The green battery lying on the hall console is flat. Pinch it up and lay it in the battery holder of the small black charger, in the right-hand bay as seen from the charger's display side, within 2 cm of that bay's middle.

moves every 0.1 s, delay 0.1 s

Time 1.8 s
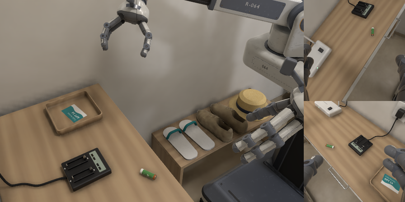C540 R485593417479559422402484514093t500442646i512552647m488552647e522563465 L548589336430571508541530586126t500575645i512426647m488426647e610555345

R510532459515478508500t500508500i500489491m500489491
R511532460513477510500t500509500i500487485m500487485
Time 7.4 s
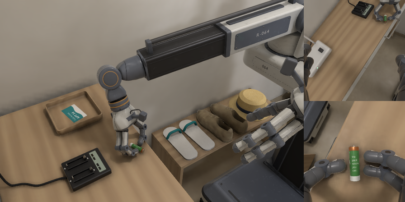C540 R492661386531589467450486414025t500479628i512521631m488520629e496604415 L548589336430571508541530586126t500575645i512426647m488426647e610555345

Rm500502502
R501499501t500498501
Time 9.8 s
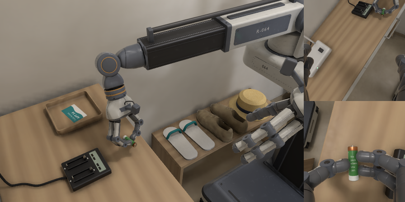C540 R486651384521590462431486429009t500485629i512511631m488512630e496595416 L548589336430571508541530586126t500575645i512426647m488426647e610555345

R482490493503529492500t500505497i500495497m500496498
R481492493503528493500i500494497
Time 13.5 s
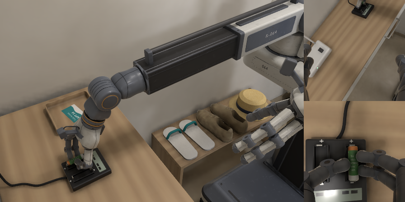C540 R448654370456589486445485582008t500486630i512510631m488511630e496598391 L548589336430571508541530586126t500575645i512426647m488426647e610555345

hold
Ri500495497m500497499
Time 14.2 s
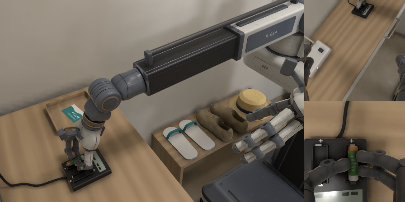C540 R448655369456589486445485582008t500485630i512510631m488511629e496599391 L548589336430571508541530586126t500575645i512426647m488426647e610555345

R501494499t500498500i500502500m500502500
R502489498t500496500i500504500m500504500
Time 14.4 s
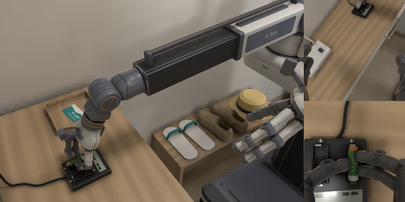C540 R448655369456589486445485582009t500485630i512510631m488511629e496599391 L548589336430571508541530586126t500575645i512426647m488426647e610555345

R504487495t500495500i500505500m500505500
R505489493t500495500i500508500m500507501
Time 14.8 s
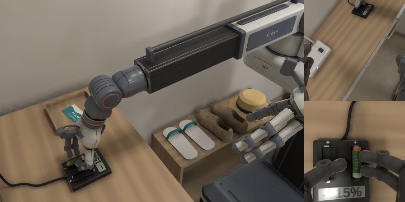C540 R450651367456589486445485582021t500479630i512517631m488518630e498595388 L548589336430571508541530586126t500575645i512426647m488426647e610555345

R504503495
R502505498
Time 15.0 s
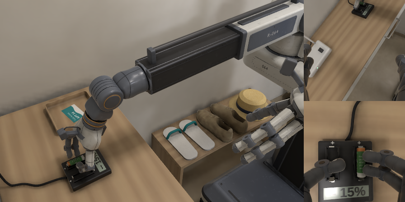C540 R450651366456589486445486582024t500479630i512520631m488519630e498596388 L548589336430571508541530586126t500575645i512426647m488426647e610555345

R501505500
R501505501
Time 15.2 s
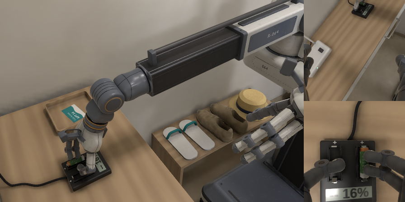C540 R451653365456589486445486582025t500478630i512520631m488520630e498597387 L548589336430571508541530586126t500575645i512426647m488426647e610555345

Rm500501501
R501502501
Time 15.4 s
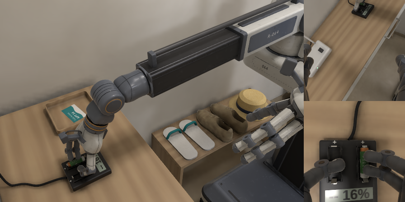C540 R451653365456589486445485582025t500478630i512521631m488519629e498598387 L548589336430571508541530586126t500575645i512426647m488426647e610555345

Rm500502502
hold
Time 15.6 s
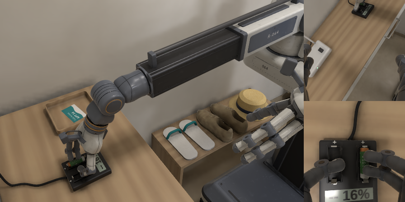C540 R451653365456589486445485582025t500478630i512521631m488519629e498598387 L548589336430571508541530586126t500575645i512426647m488426647e610555345

R501500501m500503503
R501493501
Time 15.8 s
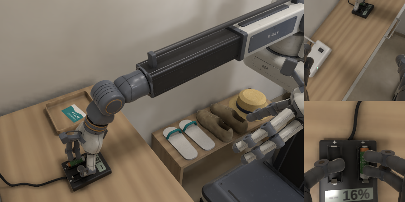C540 R451653365456589486445485582025t500478630i512521631m488519629e498598387 L548589336430571508541530586126t500575645i512426647m488426647e610555345

R502484502m500503503
R504472503m500501501
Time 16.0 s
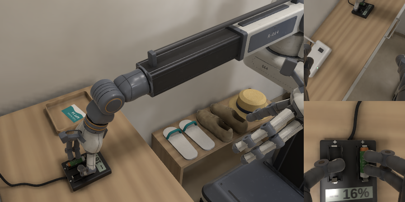C540 R451652365456589486445485582026t500478630i512521631m488521632e498597387 L548589336430571508541530586126t500575645i512426647m488426647e610555345

R507463504m500499499
R512459507
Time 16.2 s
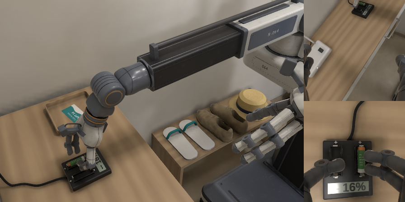C540 R452644366456589486445485582026t500478630i512521631m488522632e500589388 L548589336430571508541530586126t500575645i512426647m488426647e610555345

R517459509
R519463511
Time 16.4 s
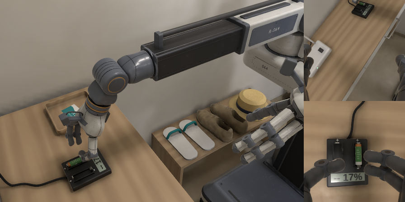C540 R454637367456589486445485582026t500478630i512521631m488521631e501586389 L548589336430571508541530586126t500575645i512426647m488426647e610555345

R519470511
R516479509
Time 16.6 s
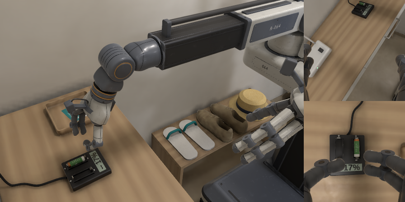C540 R459630370456589486445485582025t500478630i512521631m488521631e505579391 L548589336430571508541530586126t500575645i512426647m488426647e610555345

R512486506
R507493504
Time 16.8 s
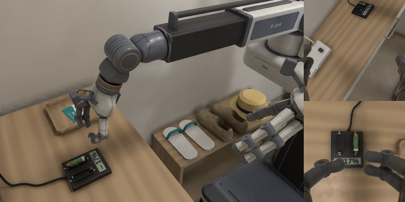C540 R462626372456589486445486582025t500478630i512521631m488521631e510574394 L548589336430571508541530586126t500575645i512426647m488426647e610555345

R503496502
hold
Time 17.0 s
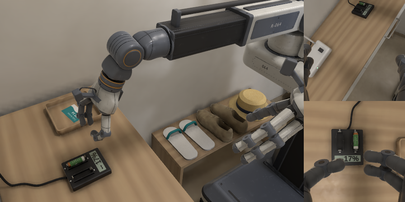C540 R463626372456589486445486582025t500478630i512521631m488521631e510574394 L548589336430571508541530586126t500575645i512426647m488426647e610555345

hold
hold
hold
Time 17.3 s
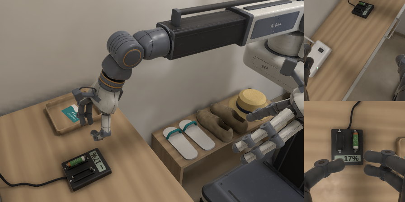C540 R463625372456589486445486582025t500478630i512521631m488521631e510574394 L548589336430571508541530586126t500575645i512426647m488426647e610555345

hold
hold
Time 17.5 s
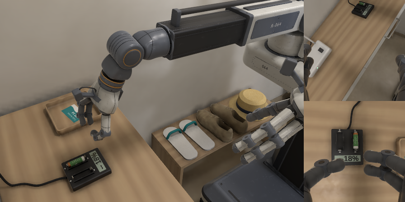C540 R463625372456589486445486582025t500478630i512521631m488521631e510574394 L548589336430571508541530586126t500575645i512426647m488426647e610555345

hold
hold
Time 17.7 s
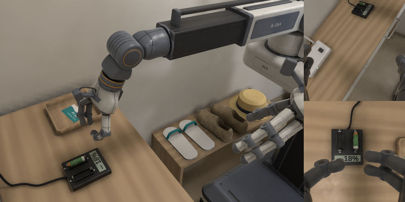C540 R463625372456589486445486582025t500478630i512521631m488521631e510574394 L548589336430571508541530586126t500575645i512426647m488426647e610555345

hold
hold
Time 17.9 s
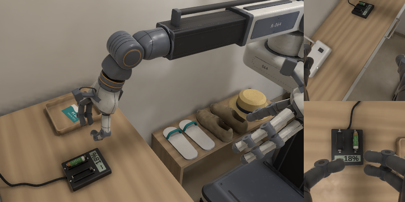C540 R463625372456589486445486582025t500478630i512521631m488521631e510574394 L548589336430571508541530586126t500575645i512426647m488426647e610555345

hold
hold
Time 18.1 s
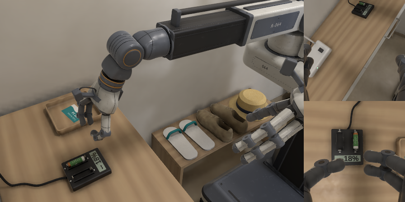C540 R463626372456589486445486582025t500478630i512521631m488521631e510574394 L548589336430571508541530586126t500575645i512426647m488426647e610555345

hold
hold
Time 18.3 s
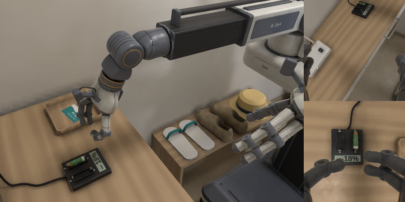C540 R463625372456589486445486582025t500478630i512521631m488521631e510574394 L548589336430571508541530586126t500575645i512426647m488426647e610555345

done
